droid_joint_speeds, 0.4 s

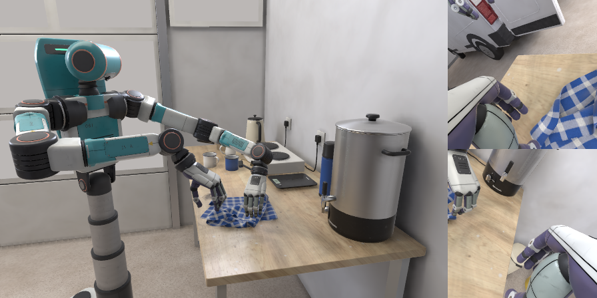R joints 82 28 -86 90 61 -59 38, 598 0 1085, -1 0 -100, 87 49 0, 40, tips 15 20 122, 21 75 123, 4 75 123, -12 76 120, -27 77 107. L joints 61 39 -65 54 104 -68 -74, 601 251 952, 0 0 -100, -24 97 0, 41, tips 15 -20 122, 21 -75 123, 4 -76 123, -12 -75 119, -28 -78 107. Torso joints 532. Camera 1088 -607 1478, -56 78 -28, 82 57 -2

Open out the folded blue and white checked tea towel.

[0.00, 0.00, 0.00, -0.01, 0.01, 0.01, -0.01, 0.58, 0.000, 0.000, 0.000, 0.000, 0.000, 0.000, 0.000, 0.000, 0.000, 0.000, 0.000, 0.000, 0.000, 0.000, 0.000, 0.00, 0.39, 0.06, 0.61, -0.10, 0.14, 0.64, 0.56, 0.000, 0.000, 0.000, 0.000, 0.000, 0.000, 0.000, 0.000, 0.000, 0.000, 0.000, 0.000, 0.000, 0.000, 0.000, 0.000]
